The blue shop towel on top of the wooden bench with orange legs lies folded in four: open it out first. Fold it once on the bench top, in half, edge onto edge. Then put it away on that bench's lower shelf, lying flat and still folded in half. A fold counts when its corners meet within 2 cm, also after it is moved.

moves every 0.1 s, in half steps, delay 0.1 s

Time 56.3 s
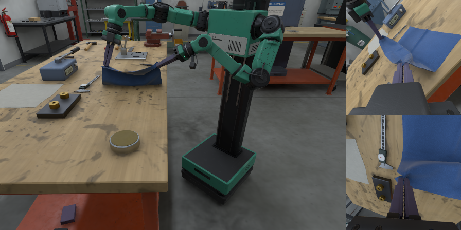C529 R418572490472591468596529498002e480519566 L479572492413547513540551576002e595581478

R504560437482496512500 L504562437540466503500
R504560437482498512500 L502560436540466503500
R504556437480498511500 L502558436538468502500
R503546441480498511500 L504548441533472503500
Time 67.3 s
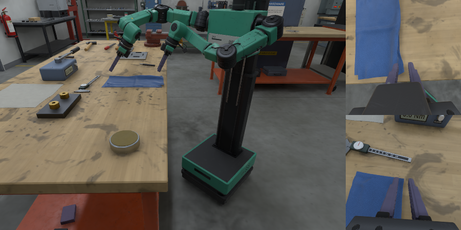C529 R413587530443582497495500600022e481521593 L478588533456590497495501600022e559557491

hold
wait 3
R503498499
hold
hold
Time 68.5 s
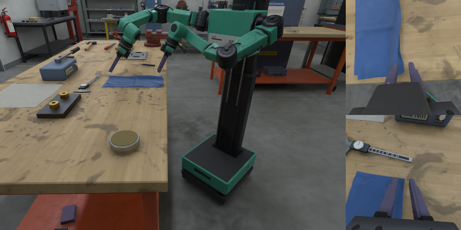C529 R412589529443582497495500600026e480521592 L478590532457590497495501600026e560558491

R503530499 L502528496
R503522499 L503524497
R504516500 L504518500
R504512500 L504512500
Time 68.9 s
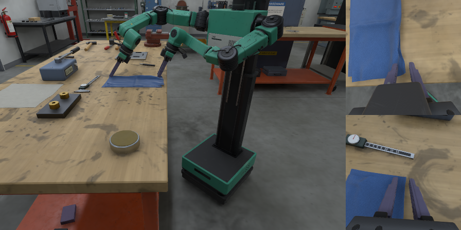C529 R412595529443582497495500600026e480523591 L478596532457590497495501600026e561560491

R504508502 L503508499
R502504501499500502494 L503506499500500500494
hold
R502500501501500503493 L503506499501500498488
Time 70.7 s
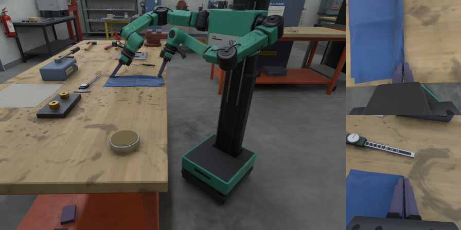C529 R413597529438578496495500600002e480523591 L478597532461592497495501600003e560559492

R503472497 L503478497500500500500
R502452494500500496500 L502454496498500504500
R505436493 L505436493500500506500e490470483
R505426493500500496500 L505426493500500506500e485450472
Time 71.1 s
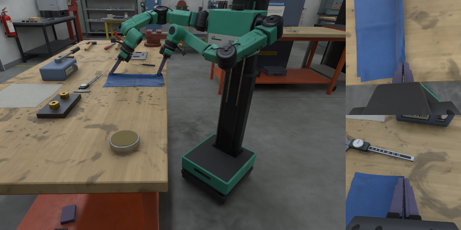C529 R412592528439579496495500600002e480522592 L477593531460592497495501600003e560558492

R505422493502500494500 L505424493500500504500e484438470
R503420493 L503422493e486434475
R502420490501500498500 L501420492501500503500e489432478
R503420493 L500418494e490432487
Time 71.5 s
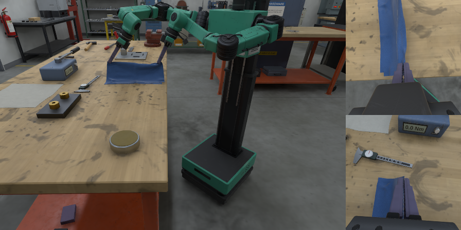C529 R413574526442582497494500600002e481518592 L478575529457590497495501600003e557546485

R505424493 L503424493e492436493
R505442493 L505442493e496448494
R502464490 L504464491e501464492
R502490479 L501490481e505490489
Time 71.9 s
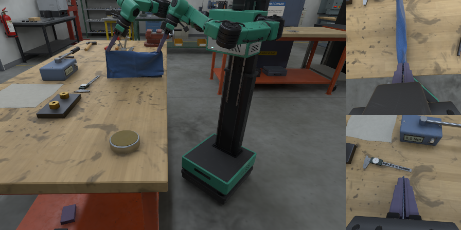C529 R413561525443582497494500600002e481514591 L478561528456590497495501600003e556533483

R504512469 L502512468
R505530457 L505530455
R505536446e493498448 L505538444
R504542441 L507544440
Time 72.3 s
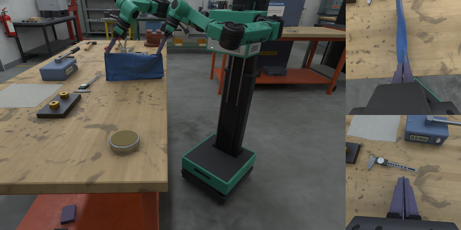C529 R413564517443582497495500600002e481514585 L478564520456590497495500600003e558534478

R507548440497500501500 L507548440
R506554442497500503500 L506554442e528542473
R504554441 L506556442e529542475
R504556441497500503500 L504558441
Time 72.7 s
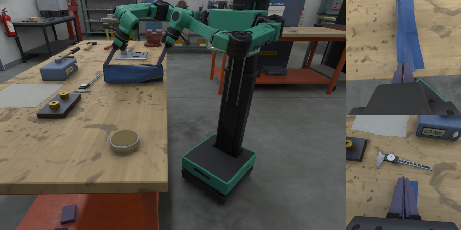C529 R414575504442581497495500600002e480515572 L479575507456590498495500600003e565541471

R507556440497500503500 L505558439
R507556440 L505556439
R506554442498498506500 L506556442
R505548444495498507500 L506548442
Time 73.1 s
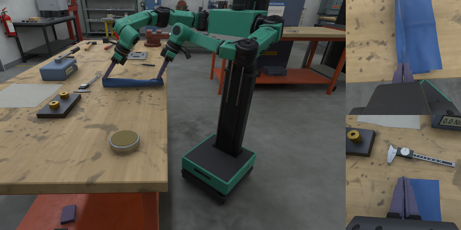C529 R414586493441581496495502600002e482522558 L479587496456590498495500600003e571547466

R504538448493500508500 L507538447
R504524452490500513500 L506526453
R506512459490500515500 L504514458500500500519
R506504470488500513500 L504506469
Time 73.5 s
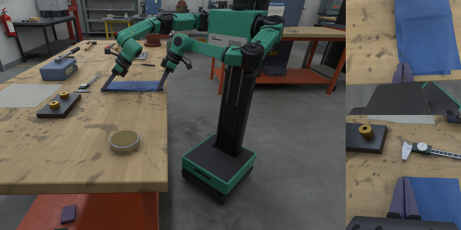C529 R415596480435576491495507600002e486529547 L480596483456590497495500600003e577551463

R505500483493500508500 L504502480
R503498493496498505500
L501498498498500499504
R501498503500500500500 L502494501
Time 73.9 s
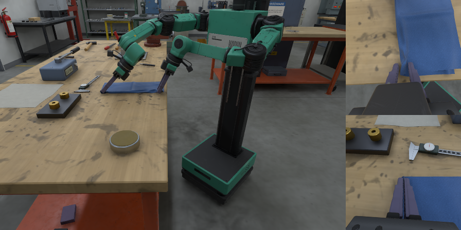C529 R415596476431572487494511599002e488530545 L480597479456590498495500600026e578551461

L502486501
R504498502 L502472501
L502462501
L502466501
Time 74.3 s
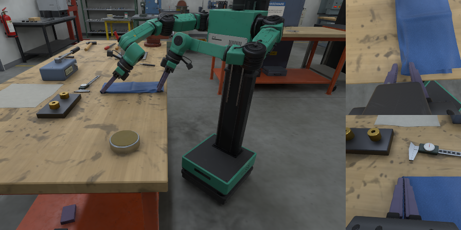C529 R415596476431572488494511599002e488530545 L480594479457590497495501600026e577549461

L504476502
L502486501
L502494501
hold
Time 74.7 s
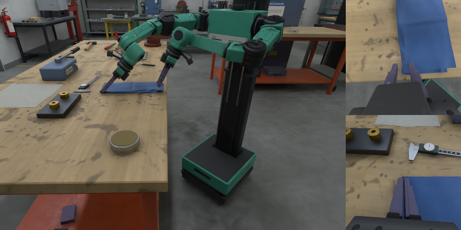C529 R415596476431572488494511599002e488530545 L480589479457590497495501600026e577547461

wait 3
R503498503
hold
hold
L502508501
L504520502
L504528502
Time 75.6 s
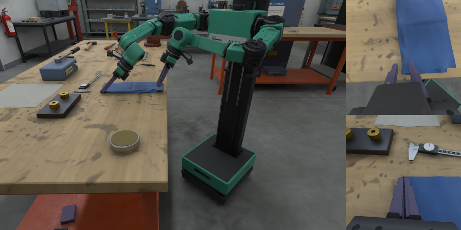C529 R415596476431572488494511599002e488530545 L480589479457590497495501600026e577548461

L501530503
L501526503
L502520501
L504514502e503500499
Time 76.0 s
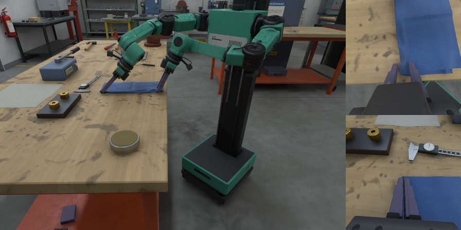C529 R415596476431572488494511599002e488530545 L480596479457590497495501600026e577550462

L504508502501500503492
R504498502 L504506502500500500500
L503506499500500496487
L503506499
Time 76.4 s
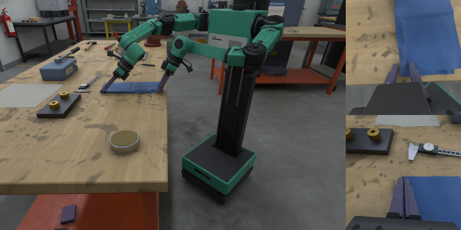C529 R415596476431572488494511599002e488530545 L480597480456590497495501600019e578551462

R502498501 L503506499500500496494
L503506499500498496500
L503506499500498496500
L503506499500500496500
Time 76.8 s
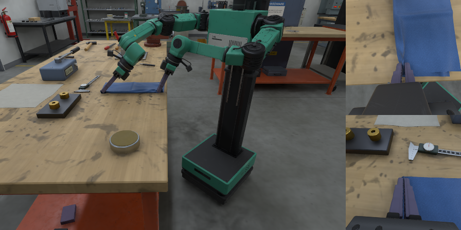C529 R415596476431572488494511599002e488530545 L480597480458591497495501600006e577550462

L503506499500500496500
hold
hold
hold
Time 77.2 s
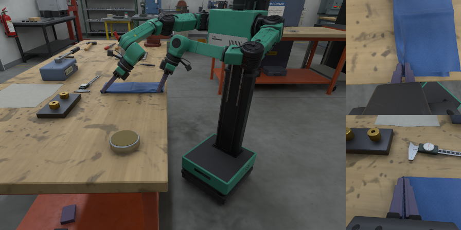C529 R415596476431572488494511599002e488530545 L480597480460592497495501600006e576549463

R504498502500500500520
hold
R504498502
hold
R502496501
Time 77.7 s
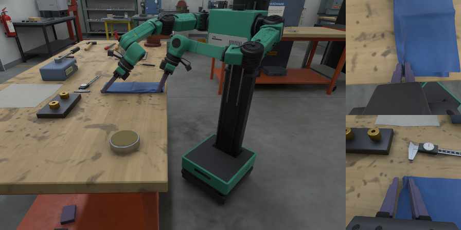C529 R416596476431572487494511599022e487530545 L480597480460592497495501600006e576549463

R502494501
R506482502
R509468506500500500478
R516458513497498497500
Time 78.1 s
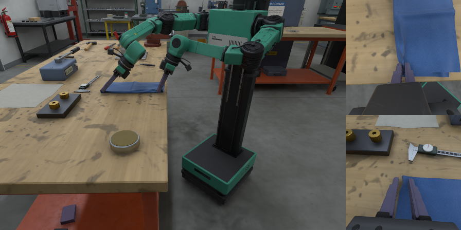C529 R416594476431572488494511599022e487529546 L480597480460592497495501600006e576549463

R530458521496498490500
R552468536491496479500
R576478548486492471500 L503506499501500498490
R590486556482490465500
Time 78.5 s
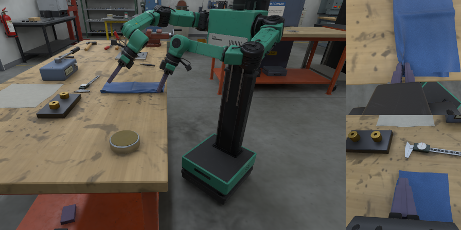C529 R424586482440578482493517598000e482521557 L480597480460592497495501600006e576549463

R598492561482490460500e488496616
R602496557482488458500e498504607
R603500550482488460500
R605504540485490464500
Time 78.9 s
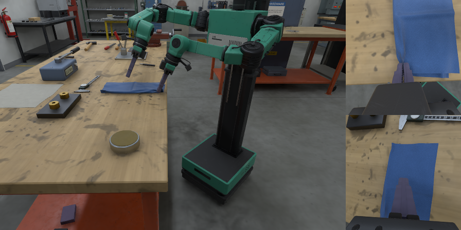C529 R445584495465587466491533594000e479520582 L480597480460592497495500600002e576549463

R606508532486492466500
R606512526487492469500
R606514521488492471500
R599516516489492474500
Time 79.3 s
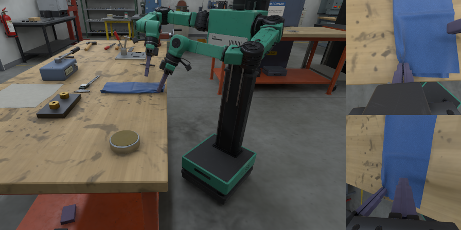C529 R467586502487589455495544589000e482524598 L480597480460592498495500600002e576549463

R588520512491494479500
R571524505495496485500
R555526498497498492500
R536522495
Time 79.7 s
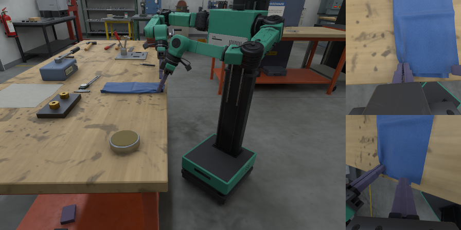C529 R482590504499587450497550587000e484528605 L480597480460592497495500600002e576549463

R524516495
hold
hold
R502498501
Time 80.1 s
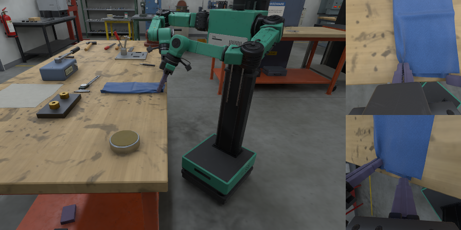C529 R487594503501586450498550586000e484528604 L480597480460592498495500600002e576549463

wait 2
R503502499
R504504500
R505508498
R504512495
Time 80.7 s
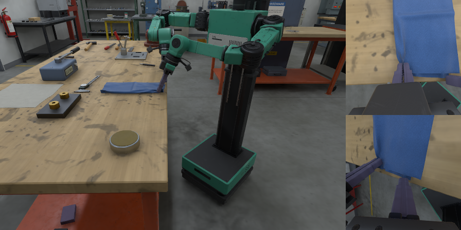C529 R488594503501586450498550586000e484528604 L480597480460592497495500600002e576549463

R503512497
R503510499
R503508499
L504506500498500499511
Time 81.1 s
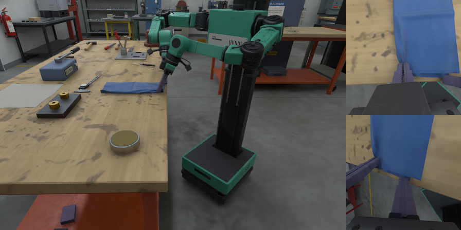C529 R488597503501586450498550586000e483529603 L480597480460592498495500600002e576549463

R502504501
L503506499
hold
hold
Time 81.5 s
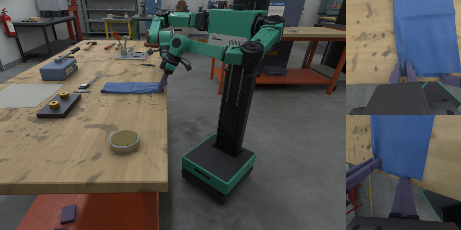C529 R488597503500586449498551586000e483529603 L480597479460592497495501600013e576549463

L503506497
L502506494
L503506493501500498497
L502506490501500498509
L503506486
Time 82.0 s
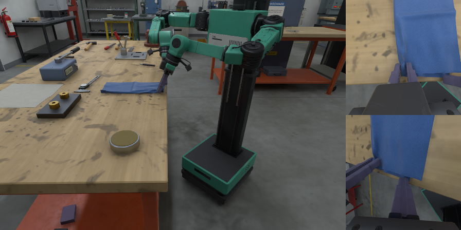C529 R488597503500586449498551586000e483529603 L480597479460592497495501600014e576549463

L504506484
L505506483
L503506482
L503506482
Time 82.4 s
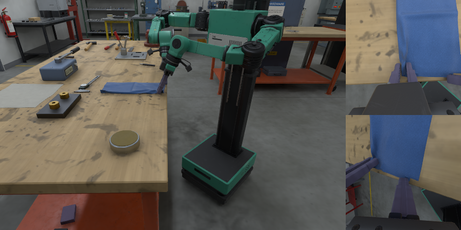C529 R488597503500586449498551586000e483529603 L480597476460592498495500600013e576549462

L504506484
L503506486
L503506488498500499495
L503506493499500497500
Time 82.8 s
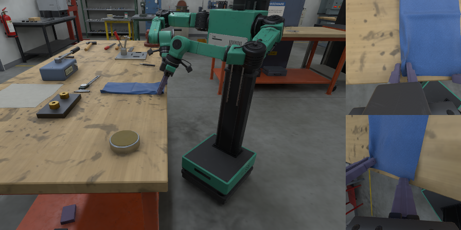C529 R488597503500586449498551586000e483529603 L480597474460592498495500600013e577549462

L504506495500500496493
hold
L502506494500498496500
hold
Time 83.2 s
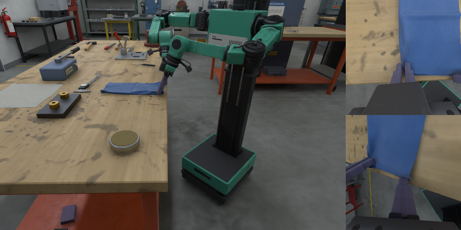C529 R488597503501586449498551586000e483529603 L480597474461592498495500600007e577549462

L504506495498500495500
hold
hold
hold
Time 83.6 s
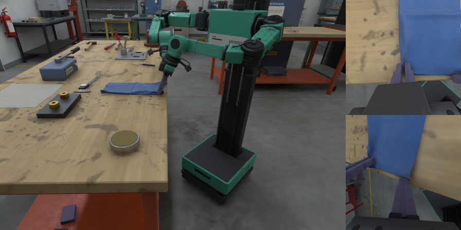C529 R488597503501586449498551586000e483529603 L480597474464593498495500600007e575548462

R503492503 L503502497
R503480503 L503500499500500500500
R496464500501500503500 L503500499499500502500
R483458500502502505526
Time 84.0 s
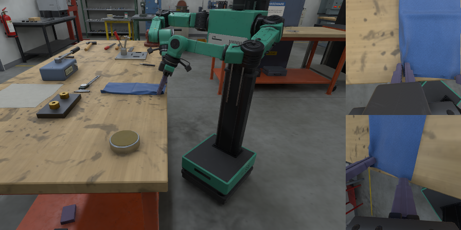C529 R488595503501586450498550586000e484529604 L480597473464593498495500600006e575548462

R457462493506504511500e494482483 L505498498499500502500
R433472484508504516500e488476467 L503498497500500504518
R414480478511506520500
R402484475512506524500 L503498499499500502500
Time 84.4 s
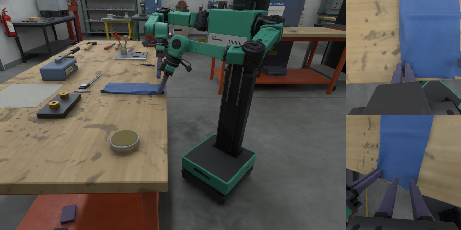C529 R477587501491588454495546589026e483525601 L481597473462592498495501600006e577548462

R400486475513506527500 L502498501499500502500
R400486475513508527500
R404488472513508527500
R407494469512508529500e494484431 L504496500
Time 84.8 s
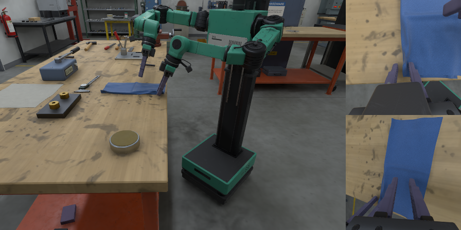C529 R455585495473589463493536593026e480522590 L480597473461592497495501600024e577549461

R412500462511508531500e497484417 L504490500
R417504455513508531500 L503480499500500500503
R420506452515508532500 L503470499500500500503
R422510453515510532500 L502464501500500500503
